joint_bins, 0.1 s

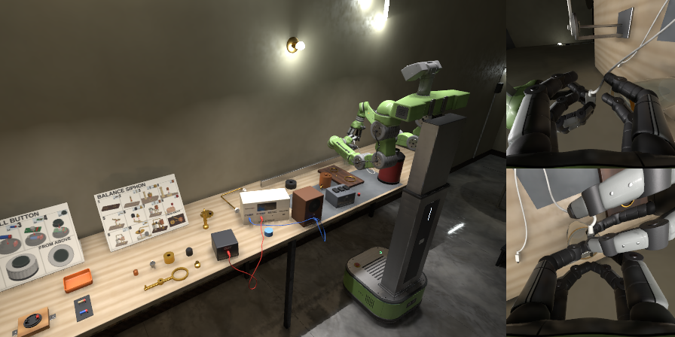R joints -1 9 62 53 123 163 41, 572 -124 214, 7 25 -96, 25 93 26, 3, tips 18 -8 146, 18 11 147, -18 5 145, -18 -5 145. L joints -8 -13 63 48 102 -94 -55, 524 -108 209, 9 -97 -24, 7 25 -97, 37, tips 18 27 147, 18 -27 147, -18 -26 146, -18 27 147. Torso joints 739. Base. Camera -931 1633 1085, 77 -45 -45, -51 -86 -1

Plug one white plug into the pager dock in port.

128 128 128 128 128 128 128 1 128 128 128 128 128 128 128 128 128 128 128 128 128 128 128 128 128 128 128 57 128 128 128 128 129 128 128 129 128 128 127 128 128 128 128 128
